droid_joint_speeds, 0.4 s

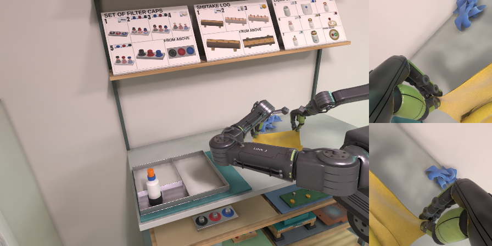R joints 103 35 -102 109 -125 71 -102, 541 -96 147, 12 -3 -99, 99 9 12, 0, tips 15 36 124, 24 47 124, 7 48 126, -10 43 56, -22 42 51. L joints 84 39 -78 104 51 -72 54, 571 116 149, 13 -1 -99, -97 20 -13, 0, tips 15 -37 124, 25 -47 125, 6 -46 124, -10 -43 56, -22 -42 51. Torso joints 401. Base. Camera -330 694 699, 88 -23 -41, -28 -95 -9

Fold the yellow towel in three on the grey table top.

[0.25, 0.09, 0.10, 0.18, 0.05, 0.07, -0.08, 1.00, 0.000, 0.000, 0.000, 0.000, 0.000, 0.000, 0.000, 0.000, 0.000, 0.000, 0.000, 0.000, 0.000, 0.000, 0.000, 0.18, 0.06, 0.13, 0.30, -0.07, -0.29, 0.22, 1.00, 0.000, 0.000, 0.000, 0.000, 0.000, 0.000, 0.000, 0.000, 0.000, 0.000, 0.000, 0.000, 0.000, 0.000, 0.000, 0.006, 0.000, 0.000, 0.000]
